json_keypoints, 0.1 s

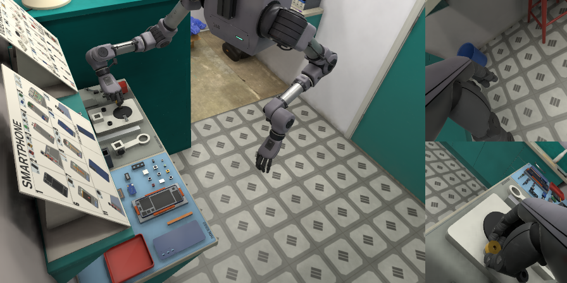R 409 -383 899, -1 0 -100, 7 100 0, 18, tips 16 30 124, 22 63 125, 5 63 125, -12 42 57, -27 39 52. L 82 305 826, -33 10 -94, -94 7 34, 96, tips 15 12 123, 26 -105 124, 5 -106 125, -16 -106 122, -40 -102 103. Base. Camera 900 721 1857, -50 -46 -73, -72 69 5
{"right": {"points": [409.5, -383.5, 1019.0, 407.5, -401.9, 899.0, 410.2, -364.2, 899.1], "thumb": [15.6, 30.4, 123.9], "index": [21.9, 63.1, 125.2], "middle": [5.0, 63.2, 124.9], "ring": [-11.6, 41.6, 57.2], "little": [-27.5, 39.0, 52.4]}, "left": {"points": [122.0, 293.1, 938.2, 27.8, 309.7, 845.4, 136.5, 301.0, 805.9], "thumb": [15.0, 12.0, 123.1], "index": [25.9, -105.4, 124.4], "middle": [5.0, -106.2, 125.3], "ring": [-16.1, -106.4, 121.7], "little": [-39.7, -102.0, 103.2]}, "base": [0.0, 0.0, 0.000]}

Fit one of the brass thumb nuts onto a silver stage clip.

{"right": {"points": [409.5, -382.7, 1019.1, 403.7, -392.5, 899.1, 414.5, -372.7, 899.1], "thumb": [16.6, 41.8, 120.5], "index": [20.9, 56.3, 123.2], "middle": [5.0, 57.5, 122.9], "ring": [-11.6, 42.4, 56.1], "little": [-27.3, 39.1, 51.7]}, "left": {"points": [122.1, 292.8, 938.1, 27.8, 309.3, 845.4, 136.5, 300.6, 805.9]}}
